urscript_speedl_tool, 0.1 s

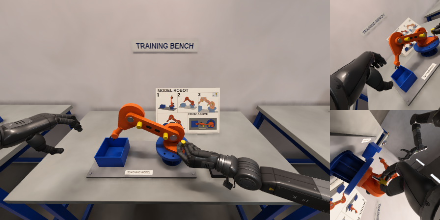R 80 393 343, -42 3 91, -91 2 -42, 15, tips 16 33 124, 24 62 125, 6 63 125, -10 43 56, -22 42 51. L -304 282 271, 18 91 39, -39 43 -82, 60, tips 15 -9 124, 21 -84 125, 5 -84 125, -12 -85 121, -27 -87 109. Base. Head 0 29. Camera 1368, 0 54 84, 100 0 0

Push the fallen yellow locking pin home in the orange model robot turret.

speedl(in_tool([0.006, 0.003, 0.000, 0.00, 0.00, -0.04]), a=5) # right
rq_move(255) # right
set_thumb([0.000, 0.000, 0.000]) # right
set_index([0.000, 0.000, 0.000]) # right
set_middle([0.000, 0.000, 0.000]) # right
set_ring([0.000, 0.000, 0.000]) # right
set_little([0.000, 0.000, 0.000]) # right
speedl(in_tool([0.000, 0.000, 0.000, 0.00, 0.00, 0.00]), a=5) # left
rq_move(96) # left
set_thumb([0.000, 0.000, 0.000]) # left
set_index([0.000, 0.000, 0.000]) # left
set_middle([0.000, 0.000, 0.000]) # left
set_ring([0.000, 0.000, 0.000]) # left
set_little([0.000, 0.000, 0.000]) # left
set_base([0.000, 0.000, 0.00])
set_head([0.00, 0.00])
